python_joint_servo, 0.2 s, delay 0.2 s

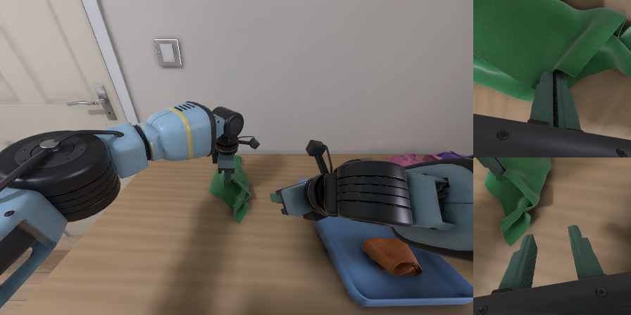R joints 121 46 -77 131 53 -79 65, 535 -114 884, 67 27 -69, 37 -93 0, 36. L joints 136 1 -103 48 102 -84 -45, 672 30 824, 8 1 -100, -100 2 -8, 2. Torso joints 253. Base. Head 0 32. Camera 249 0 1175, 85 0 -53, 0 -100 0
right.servo_j([2.120, 0.795, -1.336, 2.292, 0.921, -1.377, 1.127])
right.gripper.move(0.036)
left.servo_j([2.376, 0.009, -1.804, 0.831, 1.789, -1.472, -0.788])
left.gripper.move(0.002)
torso.move(0.253)
base.move(0.000, 0.000, 0.000)
head.move(0.000, 0.559)

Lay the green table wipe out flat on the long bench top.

right.servo_j([2.118, 0.795, -1.336, 2.292, 0.921, -1.377, 1.126])
left.servo_j([2.383, 0.013, -1.801, 0.841, 1.786, -1.476, -0.770])
left.gripper.move(0.001)
